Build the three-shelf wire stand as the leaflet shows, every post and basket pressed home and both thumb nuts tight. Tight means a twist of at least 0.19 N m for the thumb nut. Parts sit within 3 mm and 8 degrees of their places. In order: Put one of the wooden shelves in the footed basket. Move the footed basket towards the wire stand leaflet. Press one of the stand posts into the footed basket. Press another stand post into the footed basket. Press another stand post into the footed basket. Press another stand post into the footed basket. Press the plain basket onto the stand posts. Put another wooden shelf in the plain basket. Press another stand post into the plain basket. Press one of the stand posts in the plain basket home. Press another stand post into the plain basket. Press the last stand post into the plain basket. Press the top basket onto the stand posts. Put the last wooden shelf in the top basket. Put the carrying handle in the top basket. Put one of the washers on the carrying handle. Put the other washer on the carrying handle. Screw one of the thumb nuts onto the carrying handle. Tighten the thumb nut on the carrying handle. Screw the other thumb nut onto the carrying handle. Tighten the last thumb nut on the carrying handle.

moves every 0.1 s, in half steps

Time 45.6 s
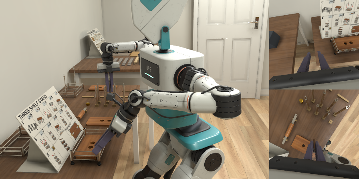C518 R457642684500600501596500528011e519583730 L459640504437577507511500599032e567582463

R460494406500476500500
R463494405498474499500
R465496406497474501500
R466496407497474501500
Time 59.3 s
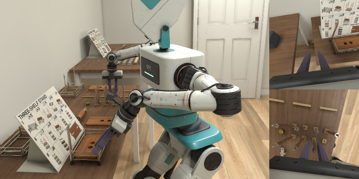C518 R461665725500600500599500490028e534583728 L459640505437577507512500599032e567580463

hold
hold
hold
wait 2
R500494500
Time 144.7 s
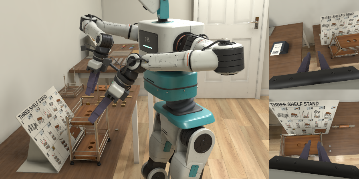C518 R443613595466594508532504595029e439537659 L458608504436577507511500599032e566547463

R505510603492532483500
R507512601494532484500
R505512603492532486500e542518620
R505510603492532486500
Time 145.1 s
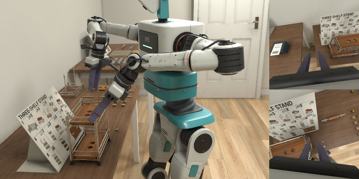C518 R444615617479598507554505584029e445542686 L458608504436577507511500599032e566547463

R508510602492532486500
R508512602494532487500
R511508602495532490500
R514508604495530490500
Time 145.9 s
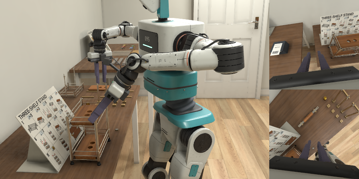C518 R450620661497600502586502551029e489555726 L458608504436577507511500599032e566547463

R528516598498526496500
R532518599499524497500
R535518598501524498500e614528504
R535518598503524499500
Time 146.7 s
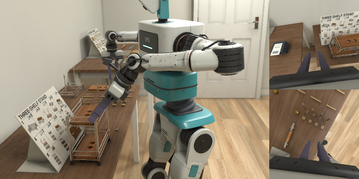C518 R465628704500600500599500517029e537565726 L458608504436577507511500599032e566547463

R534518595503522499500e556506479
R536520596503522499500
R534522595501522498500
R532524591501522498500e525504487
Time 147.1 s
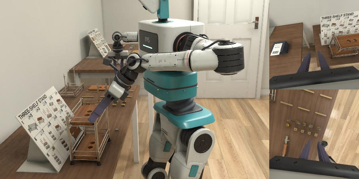C518 R473632725500600500600500500029e547566721 L458608504436577507511500599032e566547463

R527532577502518501500
R520544558502514501500
R512552534e501492503
R503556514e492474509
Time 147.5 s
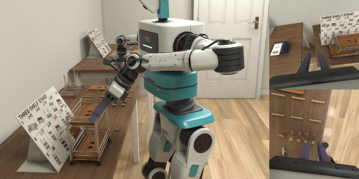C518 R477641738500600500599500490029e550566720 L458608504436577507511500599032e566547463

R501556503e488470511
R502556501e485474509
R503552499500502500500e483482508 Le500496500
R500548500e479480510
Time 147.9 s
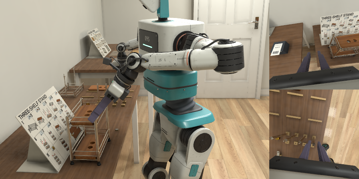C518 R478653738501600500599499489029e546561723 L458607504436577507511500599032e566546463

R499548497e478486512
R498542499 Le502504501
R500532500
R500520500
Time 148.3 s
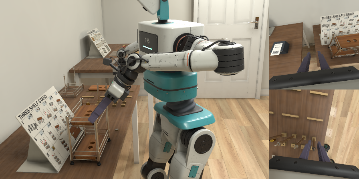C518 R478663738501600500599499489029e542560725 L458607504436577507511500599032e566547463

R500512500
hold
hold
R498498499500500500471
hold
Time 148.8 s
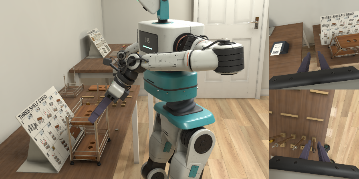C518 R478664738501600500599499489029e542560725 L458608504436577507511500599032e566547463

R500500500
hold
hold
hold
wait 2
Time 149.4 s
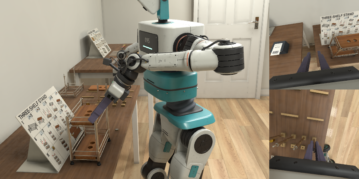C518 R477664738500600500599500489011e542560725 L458608504436577507511500599032e566547463

R500496500
R500490500
R502482501
R502472501
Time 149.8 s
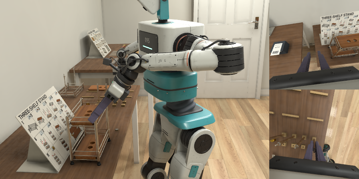C518 R477661738500600500599500489011e542559725 L458608504436577507511500599032e566547463

R503456499e508464498
R502440497 Le500500500
R496432488500496500500e510458495
R488428474500492500500
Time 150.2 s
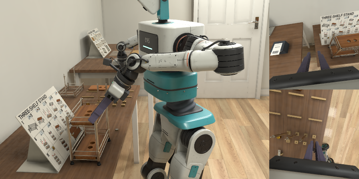C518 R477648736500600501600500491011e545552724 L458608504436577507511500599032e566547463

R481432452500488500500
R472444432500484500500e494486501
R468452420498482499500
R466454416498480499500
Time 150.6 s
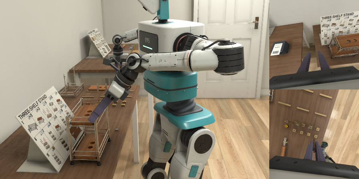C518 R471636722500600501600500503011e544547724 L458608504436577507511500599032e566547463

R467456415498478499500
R468458413499478502500e463504514
R468458413500478500500 Le500500500
R466458412498478499500e440506516
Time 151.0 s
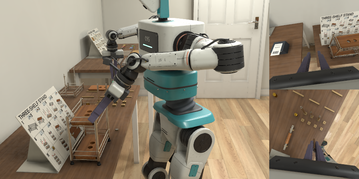C518 R464626703500600501598500520011e535547727 L459608504436577507511500599032e566546463

R466458412498478499500
R465456414497480501500
R465458414497480501500
R464458411500478500500
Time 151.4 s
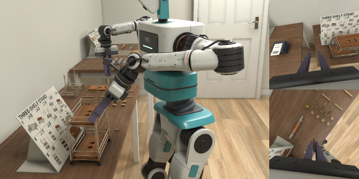C518 R456616684500600501594500535011e519548729 L458608504436577507511500599032e566547463

R466456412500478500500
R468456413498478499500
R467458415498480499500
R466460412500480500500
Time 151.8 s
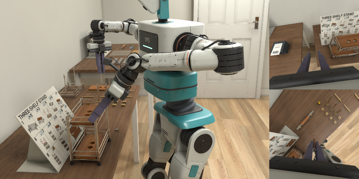C518 R449607665500600501587499549011e494551727 L458608504436577507511500599032e566547463

R468464406499478502500
R470468402499476502500e386504441
R471472403500476500500 Le500500500
R472476402498476499500e401494425
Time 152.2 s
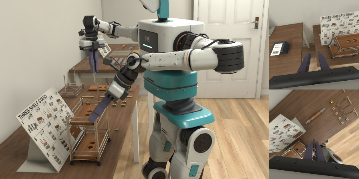C518 R443600644500600501577499564011e468554714 L458608504436577507511500599032e566546463

R476482400498478499500 Le502506501
R477486398499478502500e423488416
R479492399499476502500 Le502508501
R478492396499476502500e444474412
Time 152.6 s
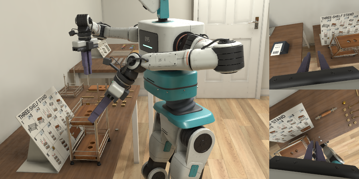C518 R438598622500600501564499576011e449552695 L459608504436577507511500599032e566546463

R483500399497476501500e456464417
R482496401497476501500 Le500498500
R482502401497476501500e469484411
R480502397499476502500
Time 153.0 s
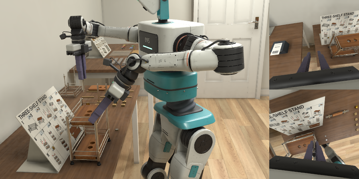C518 R434597600500600501550499587011e441547675 L458608504436577507511500599032e566547463

R481496396499476502500
R482502398497476501500
R479506399497476501500
R479508399499476502500
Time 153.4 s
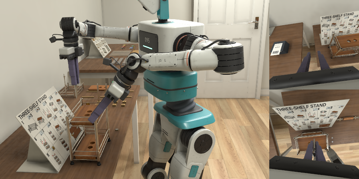C518 R429597578500600501533499594011e437545653 L458608504436577507511500599032e566547463

R482506398499476502500
R481504400497476501500
R480504402497478501500
R480508409496480502500
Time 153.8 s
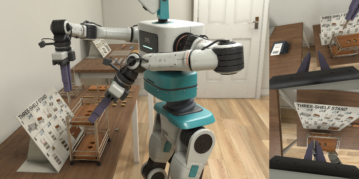C518 R426598556501600501517499599011e441544630 L458608504436577507511500599032e566547463

R485518431498486503500
R491526459499492502500
R494524480
R498516492497498501500
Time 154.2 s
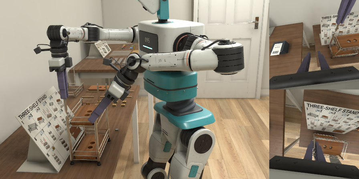C518 R424602548500600501511499599011e445545619 L458608504436577507511500599032e566547463

hold
hold
hold
R500502500
hold
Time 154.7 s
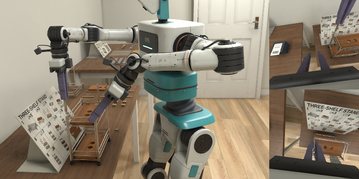C518 R424603548499600500511500599011e445546619 L458608504436577507511500599032e566547463

R500504500
R500506500
R500510500
R501510498
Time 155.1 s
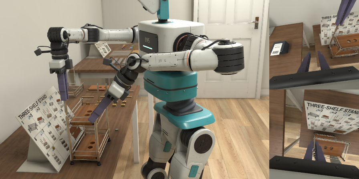C518 R424604548499600500511500599011e444547619 L458608504436577507511500599032e566547463

R501510498
R500510500
R499510502
R499512502
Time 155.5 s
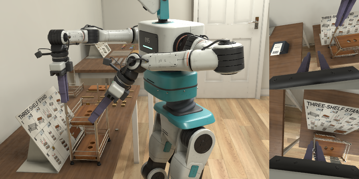C518 R424606548499600500511500599011e444548620 L458608504436577507511500599032e566547463

R500510500
R500510500
R500508500
R500508500
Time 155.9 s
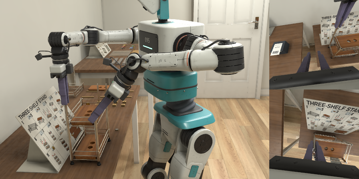C518 R424609548499600500511500599011e444549620 L458608504436577507511500599032e566547463

R501506498
R501510498
R501514498
R501516498
R498500499
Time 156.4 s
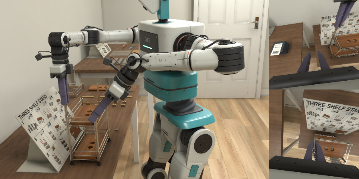C518 R424609548499600500511500599011e444549619 L459608504436577507511500599032e566547463

R501500498
R501500498
hold
hold
hold
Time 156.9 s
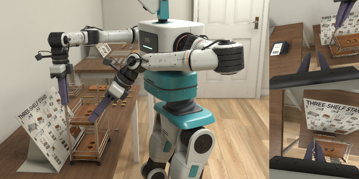C518 R424609548500600500511500599011e444549620 L458608504436577507511500599032e566547463

R501500498500500500517
hold
hold
hold
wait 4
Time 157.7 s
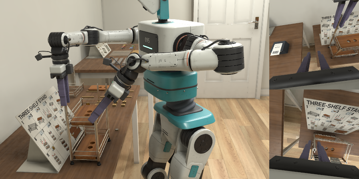C518 R424609548500600500511500599028e444549619 L458608504436577507511500599032e566547463

R500488500
R500472500
R502450501
R502430501
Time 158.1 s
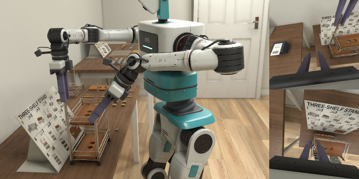C518 R424603548499600500511500599028e445546619 L458608504436577507511500599032e566547463

R499414502
R499414509500502500500
R505432537500508500500
R512454567500516500500e478468571
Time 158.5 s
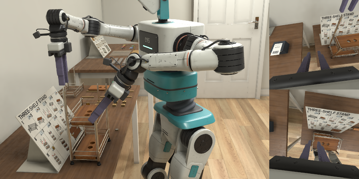C518 R425586551499600500513500599028e446537621 L459608503436577507511500599032e566547463

R515478588500522500500e473466602
R520498598501524498500e477474611
R523506602501524498500
R522508604502524497500
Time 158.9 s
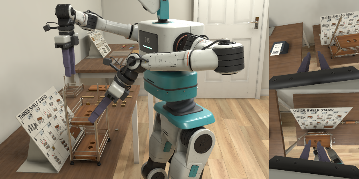C518 R429583571499600500530500595028e441532644 L458608504436577507511500599032e566547463

R520508603501526498500
R519510604501526498500
R519508604501524498500
R520508603502524497500
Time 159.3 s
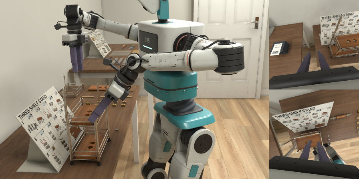C518 R433585594499600500547501588028e441534666 L458608504436577507511500599032e566547463

R520508603502524497500e526508597
R518508602501526498500
R520506603501526498500
R523506602501524498500
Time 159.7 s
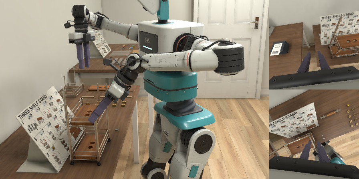C518 R437586615499600500562500578028e448537688 L458608504436577507511500599032e567547463

R523510602501524498500
R523514602501524498500
R521516601503524499500
R521520601503524499500
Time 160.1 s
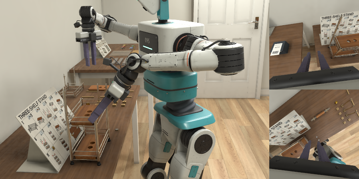C518 R442589637499600500575501566028e461544707 L458608504436577507511500599032e567547463

R519524600501524498500
R520528598501522498500
R520532598501522498500
R520534598501522498500
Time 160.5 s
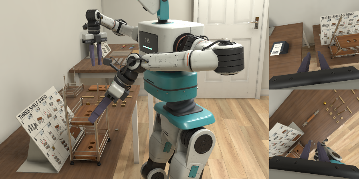C518 R446595659500600500586500552028e480552722 L458608504436577507511500599032e567547463

R519536597503522499500
R518540595503522499500
R519542593503522499500
R519544590500522500500e600510514
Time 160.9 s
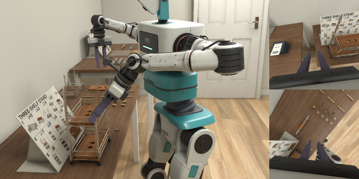C518 R450603680500600500593499537028e502559729 L458608504436577507511500599032e566547463

R520546588500520500500e599488509
R519548590503520499500
R519548590502520501500
R517548592502520501500
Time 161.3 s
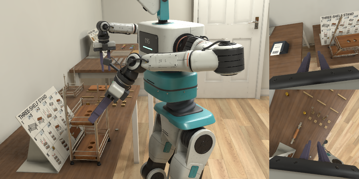C518 R455614699501600500598499522028e522557729 L458608504436577507511500599032e567548463

R519548593502522501500
R517546592502522501500
R517544589502520501500
R516546586502520501500e526504493
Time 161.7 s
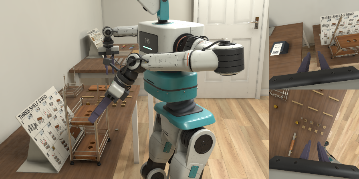C518 R459624719500600500600500506028e533556728 L458608504436577507511500599032e566548463

R516548586500520500500 Le498494499
R518550583500520500500e512510496
R515556566502516501500
R509562549502510501500
